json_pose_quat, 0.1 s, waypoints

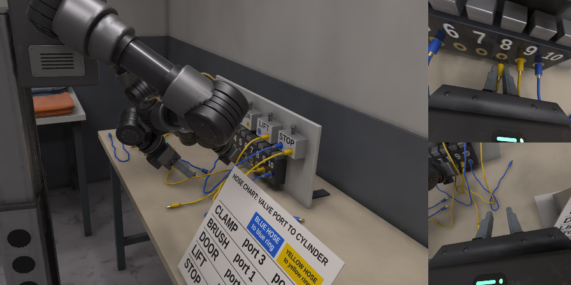R 348 -166 196, 69 13 -71, 18 -98 0, 30. L 626 101 65, 73 13 -67, 17 -98 0, 14. Base. Camera 155 -1164 687, 24 90 -37, 97 -25 3
{"right": {"position": [0.348, -0.166, 0.196], "rotation": [0.035, -0.921, -0.084, -0.380], "gripper": 0.030}, "left": {"position": [0.626, 0.101, 0.065], "rotation": [0.035, -0.909, -0.080, -0.407], "gripper": 0.014}, "base": [0.000, 0.000, 0.000]}

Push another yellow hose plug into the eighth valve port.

{"right": {"position": [0.348, -0.165, 0.196]}, "left": {"position": [0.633, 0.101, 0.065], "gripper": 0.000}}
